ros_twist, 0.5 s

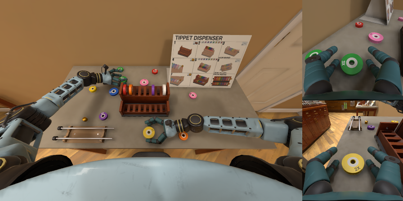R 254 10 32, -8 94 -32, 100 9 1, 69, tips 19 -43 131, 19 43 131, -19 42 131, -19 -43 131. L 623 198 34, 45 -79 -41, -87 -50 0, 70, tips 19 43 131, 19 -43 131, -19 -43 131, -19 43 131. Base. Head 0 58. Camera 122 0 539, 53 0 -85, 0 -100 0

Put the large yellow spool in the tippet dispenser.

right_twist: {linear: {x: 0.002, y: 0.003, z: -0.007}, angular: {x: 0.00, y: 0.00, z: 0.00}}
right_gripper: {position: 0.060}
right_thumb: {thumb_x: 0.000, thumb_y: 0.012, thumb_z: -0.001}
right_index: {index_x: 0.000, index_y: -0.015, index_z: -0.001}
right_middle: {middle_x: 0.000, middle_y: -0.013, middle_z: -0.001}
right_ring: {ring_x: 0.000, ring_y: 0.017, ring_z: -0.001}
left_twist: {linear: {x: 0.000, y: 0.000, z: 0.000}, angular: {x: 0.00, y: 0.00, z: 0.00}}
left_gripper: {position: 0.070}
left_thumb: {thumb_x: 0.000, thumb_y: 0.000, thumb_z: 0.000}
left_index: {index_x: 0.000, index_y: 0.000, index_z: 0.000}
left_middle: {middle_x: 0.000, middle_y: 0.000, middle_z: 0.000}
left_ring: {ring_x: 0.000, ring_y: 0.000, ring_z: 0.000}
cmd_vel: {linear: {x: 0.000, y: 0.000}, angular: {z: 0.000}}
head: {pan: 0.00, tilt: 0.00}
